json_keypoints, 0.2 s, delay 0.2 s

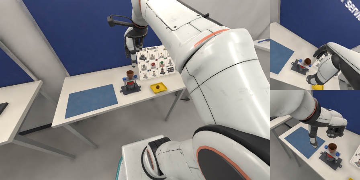R 520 30 334, 0 0 -100, 100 0 0, 89, tips 21 11 177, 33 121 179, 9 122 178, -14 57 94, -31 55 85. Camera 19 136 592, 68 -17 -72, -25 -97 0
{"arm": {"points": [519.6, 30.2, 453.8, 465.0, 30.4, 333.8, 574.1, 30.1, 333.8], "thumb": [21.4, 11.2, 176.8], "index": [33.4, 121.2, 178.5], "middle": [9.2, 122.1, 177.8], "ring": [-13.9, 57.2, 94.0], "little": [-30.6, 55.1, 84.9]}}

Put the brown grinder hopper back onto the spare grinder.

{"done": true}
